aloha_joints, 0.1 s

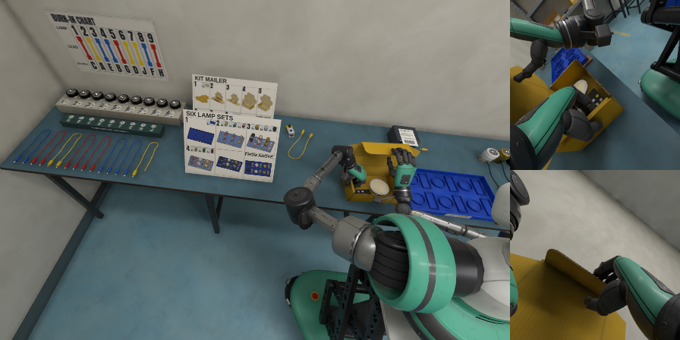R joints 36 27 -76 94 -89 -70 116, 532 -13 1008, 99 9 -12, 12 1 99, 34, tips 15 23 124, 21 71 126, 4 72 126, -13 71 122, -27 74 109. L joints 49 39 -58 84 91 -70 -68, 462 112 853, 1 0 -100, 12 99 0, 3, tips 15 -35 124, 20 -54 125, 4 -52 124, -12 -49 121, -26 -50 109. Torso joints 316. Base. Camera -142 527 1746, 58 2 -82, 10 -99 5
[0.855, 0.688, -1.017, 1.473, 1.591, -1.220, -1.182, 0.03, 0.015, -0.035, 0.124, 0.020, -0.054, 0.125, 0.004, -0.052, 0.124, -0.012, -0.049, 0.121, -0.026, -0.050, 0.109, 0.624, 0.472, -1.321, 1.640, -1.550, -1.229, 2.017, 0.35, 0.015, 0.023, 0.124, 0.021, 0.071, 0.126, 0.004, 0.072, 0.126, -0.013, 0.071, 0.122, -0.027, 0.074, 0.109, 0.316, 0.000, 0.000, 0.000]

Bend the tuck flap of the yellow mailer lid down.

[0.851, 0.681, -1.023, 1.456, 1.589, -1.221, -1.196, 0.00, 0.013, -0.069, 0.107, 0.019, -0.028, 0.111, 0.004, -0.045, 0.121, -0.012, -0.045, 0.119, -0.026, -0.050, 0.109, 0.587, 0.530, -1.285, 1.786, -1.418, -1.174, 1.889, 0.33, 0.015, 0.023, 0.124, 0.021, 0.070, 0.125, 0.003, 0.070, 0.125, -0.013, 0.070, 0.121, -0.027, 0.074, 0.109, 0.316, 0.000, 0.000, 0.000]
